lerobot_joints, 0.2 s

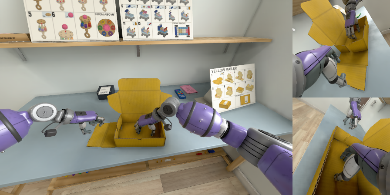R joints 85 36 -64 98 74 -61 -21, 511 -36 17, 0 0 -100, 31 95 0, 56, tips 15 12 124, 21 85 125, 4 82 125, -13 83 121. L joints 97 65 -79 98 103 -43 -36, 533 220 53, 5 -10 -99, -55 83 -11, 25, tips 15 -19 112, 16 -73 109, 6 -44 73, -10 -40 64. Torso joints 363. Base. Head -6 35. Camera 192 -9 479, 81 -8 -58, -10 -100 0
{"right_j1.pos": 84.8, "right_j2.pos": 36.2, "right_j3.pos": -64.3, "right_j4.pos": 97.7, "right_j5.pos": 74.2, "right_j6.pos": -60.6, "right_j7.pos": -21.0, "right_grip.pos": 59, "right_thumb_x.pos": 15.0, "right_thumb_y.pos": 12.0, "right_thumb_z.pos": 124.1, "right_index_x.pos": 20.9, "right_index_y.pos": 84.6, "right_index_z.pos": 125.1, "right_middle_x.pos": 4.0, "right_middle_y.pos": 82.1, "right_middle_z.pos": 124.7, "right_ring_x.pos": -12.8, "right_ring_y.pos": 83.0, "right_ring_z.pos": 121.5, "left_j1.pos": 97.2, "left_j2.pos": 64.8, "left_j3.pos": -78.8, "left_j4.pos": 97.6, "left_j5.pos": 103.0, "left_j6.pos": -43.0, "left_j7.pos": -35.8, "left_grip.pos": 26, "left_thumb_x.pos": 15.2, "left_thumb_y.pos": -18.8, "left_thumb_z.pos": 112.4, "left_index_x.pos": 16.3, "left_index_y.pos": -72.9, "left_index_z.pos": 109.3, "left_middle_x.pos": 6.1, "left_middle_y.pos": -43.8, "left_middle_z.pos": 72.6, "left_ring_x.pos": -9.9, "left_ring_y.pos": -40.2, "left_ring_z.pos": 64.4, "t1.pos": 362.8, "forward.pos": 0.0, "left.pos": 0.0, "turn_left.pos": 0.0, "pan.pos": -5.6, "tilt.pos": 35.5}

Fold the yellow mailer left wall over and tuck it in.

{"right_j1.pos": 84.2, "right_j2.pos": 36.0, "right_j3.pos": -64.9, "right_j4.pos": 96.7, "right_j5.pos": 73.8, "right_j6.pos": -60.4, "right_j7.pos": -21.6, "right_grip.pos": 59, "right_thumb_x.pos": 14.9, "right_thumb_y.pos": 11.7, "right_thumb_z.pos": 124.9, "right_index_x.pos": 21.0, "right_index_y.pos": 84.3, "right_index_z.pos": 125.6, "right_middle_x.pos": 4.0, "right_middle_y.pos": 82.0, "right_middle_z.pos": 125.6, "right_ring_x.pos": -12.7, "right_ring_y.pos": 83.1, "right_ring_z.pos": 121.5, "left_j1.pos": 95.8, "left_j2.pos": 61.7, "left_j3.pos": -77.5, "left_j4.pos": 88.1, "left_j5.pos": 115.8, "left_j6.pos": -49.0, "left_j7.pos": -56.6, "left_grip.pos": 28, "left_thumb_x.pos": 15.3, "left_thumb_y.pos": -16.0, "left_thumb_z.pos": 109.5, "left_index_x.pos": 16.1, "left_index_y.pos": -76.1, "left_index_z.pos": 108.5, "left_middle_x.pos": 6.1, "left_middle_y.pos": -42.8, "left_middle_z.pos": 73.7, "left_ring_x.pos": -9.9, "left_ring_y.pos": -40.2, "left_ring_z.pos": 66.4, "t1.pos": 362.1, "forward.pos": 0.1, "left.pos": 0.0, "turn_left.pos": 0.0, "pan.pos": -5.7, "tilt.pos": 35.5}
